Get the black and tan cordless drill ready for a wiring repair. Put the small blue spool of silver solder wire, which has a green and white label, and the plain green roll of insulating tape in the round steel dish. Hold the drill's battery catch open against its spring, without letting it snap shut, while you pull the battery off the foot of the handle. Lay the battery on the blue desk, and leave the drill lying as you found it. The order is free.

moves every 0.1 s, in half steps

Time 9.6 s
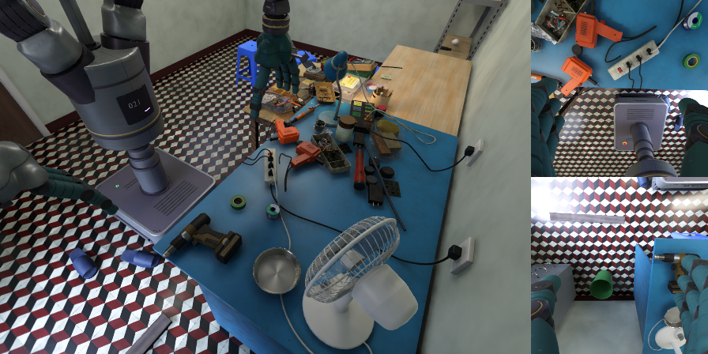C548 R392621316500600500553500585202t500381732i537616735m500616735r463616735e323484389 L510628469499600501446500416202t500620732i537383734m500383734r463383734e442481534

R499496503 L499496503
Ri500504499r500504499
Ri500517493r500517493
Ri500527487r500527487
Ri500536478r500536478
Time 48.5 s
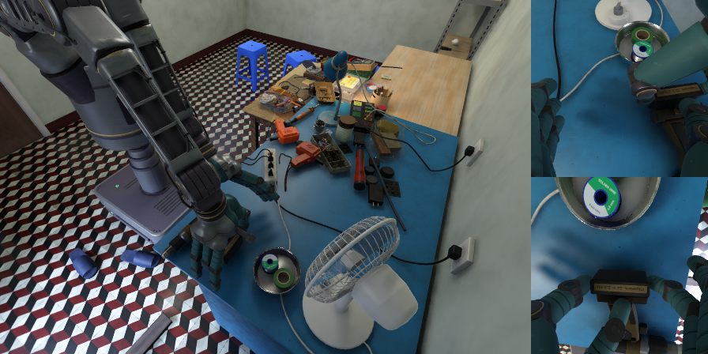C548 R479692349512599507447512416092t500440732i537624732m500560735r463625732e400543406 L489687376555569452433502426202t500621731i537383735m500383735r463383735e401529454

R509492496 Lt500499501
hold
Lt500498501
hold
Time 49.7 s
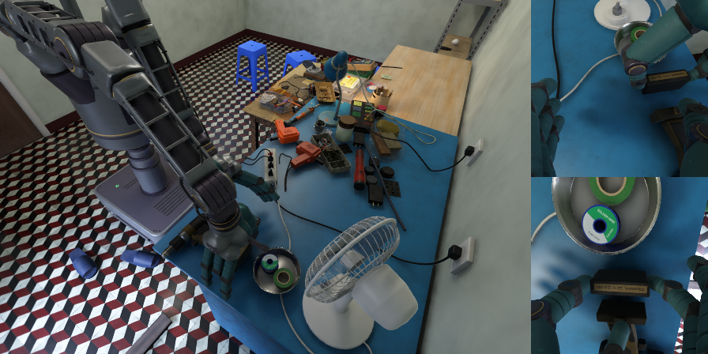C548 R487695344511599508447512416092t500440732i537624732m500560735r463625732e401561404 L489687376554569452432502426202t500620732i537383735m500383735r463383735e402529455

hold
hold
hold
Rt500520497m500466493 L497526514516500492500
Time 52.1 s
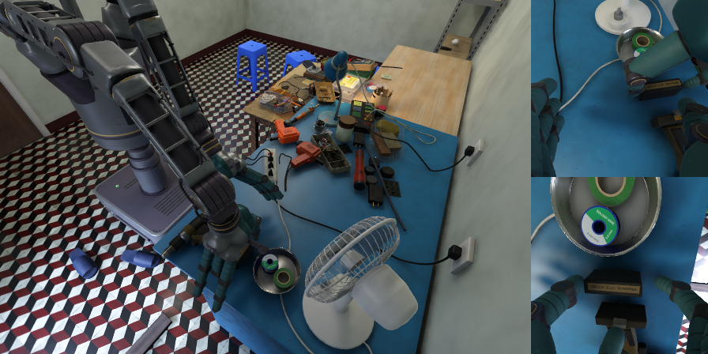C548 R487696343512599507447512416122t500424732i537664706m500574735r463665706e401560404 L492684375552570451432500427202t500619732i537383735m500383735r463383735e407525458

hold
hold
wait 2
R496494505
hold
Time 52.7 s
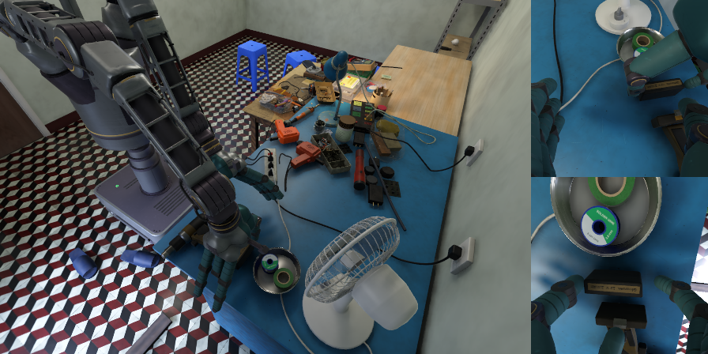C548 R487696343512599507447512416122t500424732i537664706m500574735r463664707e401560404 L492684375553570451432500427202t500619732i537383735m500383735r463383735e407525458

hold
hold
R498476504t500496500m500504500 L489474512501500502500
R497454502t500490500m500509500 L478450522502500503500
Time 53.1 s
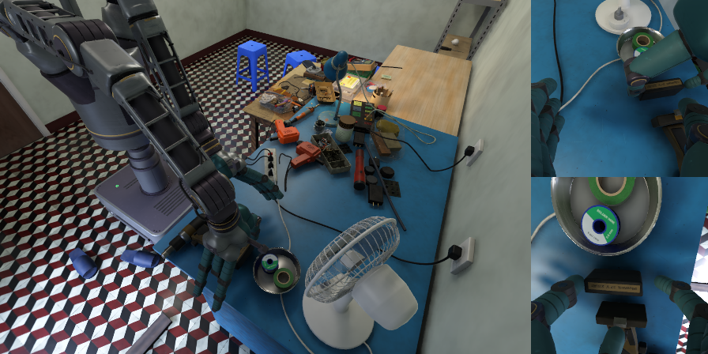C548 R487695344512599507447512416123t500423732i537664706m500575735r463664707e401558405 L491683376552570452432500427202t500619732i537383735m500383735r463383735e407524458

R498434504t500485500m500514500 L480426535509500511500
R495432503 L487424545518500519500
R492432498 L503430548522500526500
R486430490499500503500 L513444549524500529500
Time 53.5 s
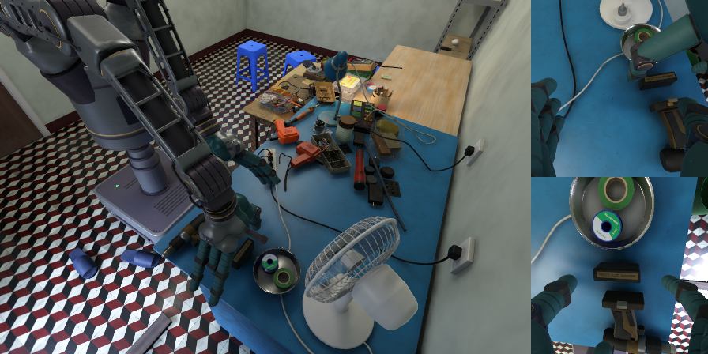C548 R486682343512599507447512416150t500410732i537664706m500588735r463664707e400546405 L488669384545579459432500427202t500619732i537383735m500383735r463383735e406507466

R473428477497500507500 L518452546527500530500
R459428467496498508500m500501500 L518452546526500528500
R452434460497498509500 L515456541522500526500
R452440460498500508500 L513462534519500521500
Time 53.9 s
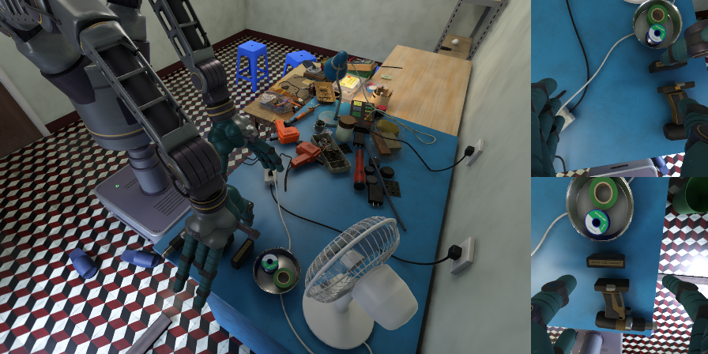C548 R479668337509600504447508416152t500409732i537664706m500588735r463664707e397535405 L491661393528592474432500427202t500619732i537383735m500383735r463383735e410501472

R462454468498500508500 L508478519511500512500
R471468478 L503490508
R486482493498500504500
hold
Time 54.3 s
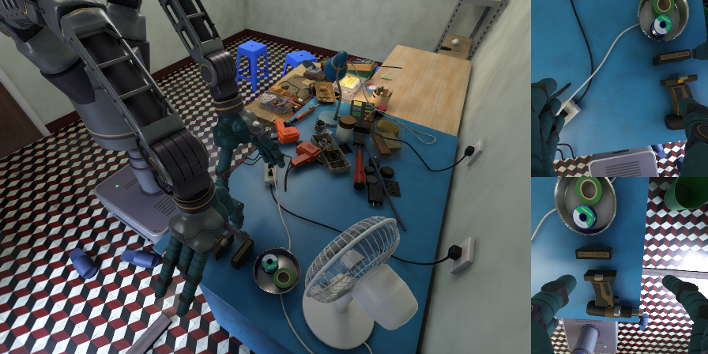C548 R473662332506600503447506415152t500409732i537664706m500589735r463664707e395532404 L492659396523595478432500427202t500619732i537383735m500383735r463383735e412501473

L499494503
L501496504
hold
hold
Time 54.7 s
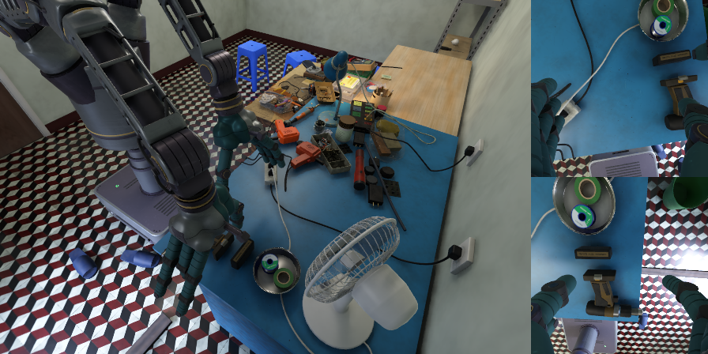C548 R473662332505600503447505416152t500409732i537664706m500589735r463664707e395532404 L492659396523595478432500427202t500619732i537383735m500383735r463383735e411501473

R499496503 L499496506
hold
hold
hold
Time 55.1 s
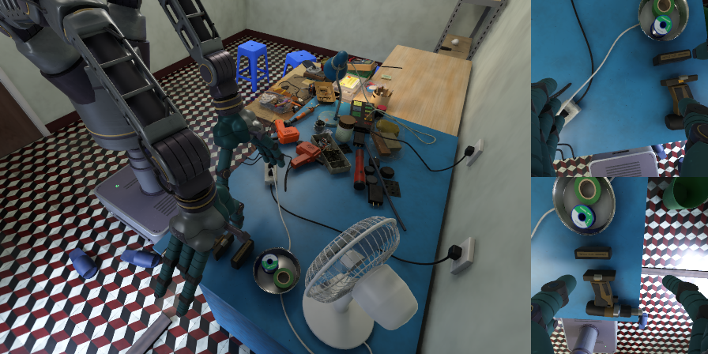C548 R473662331505600503447505416152t500409732i537664706m500589735r463664707e395533404 L492659396523595478432500427202t500619732i537383735m500383735r463383735e411500473

hold
hold
hold
hold
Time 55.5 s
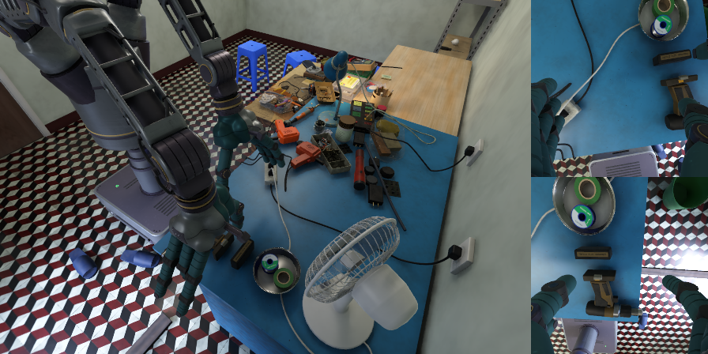C548 R473662331505600503447505416152t500409732i537664706m500589735r463664707e395533404 L492659396523595478432500427202t500619732i537383735m500383735r463383735e411501473

hold
